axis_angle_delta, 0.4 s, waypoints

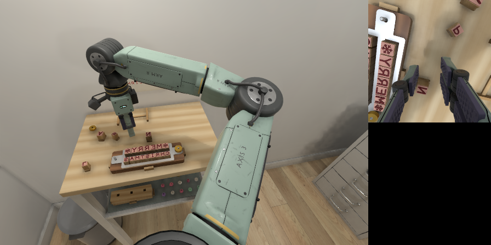R 669 91 72, -1 0 -100, 96 26 -1, 32. Base. Camera 237 -16 474, 72 -14 -68, -19 -98 0

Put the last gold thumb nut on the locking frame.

position: 2.5 4.4 -0.2; rotation: 0.02 -0.01 1.00 20.4; gripper: 3.6
base: 0.0 0.0 0.0
